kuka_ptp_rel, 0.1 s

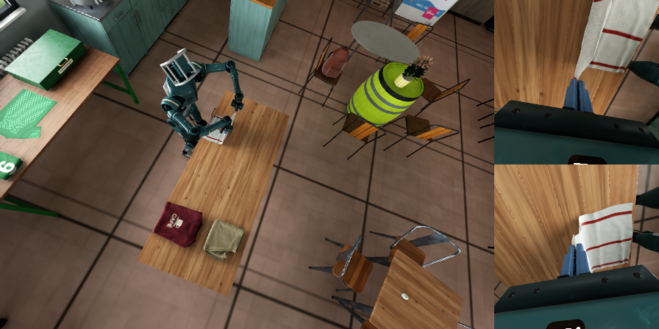R joints 98 31 -101 89 -82 84 -33, 498 -132 1027, -1 0 -100, -100 0 1, 2. L joints 102 31 -106 90 101 -81 -33, 496 133 1027, -2 0 -100, -100 0 2, 2. Torso joints 456. Base. Camera 772 -1033 2724, 1 37 -93, 93 34 15

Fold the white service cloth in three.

R: PTP_REL {A1 -1.02, A2 -1.19, A3 -0.34, A4 -2.44, A5 -0.79, A6 -0.84, A7 -1.12}
R: GRIP(1.2)
L: PTP_REL {A1 -1.14, A2 -0.74, A3 -0.03, A4 -2.01, A5 -0.72, A6 0.83, A7 -1.13}
L: GRIP(1.2)
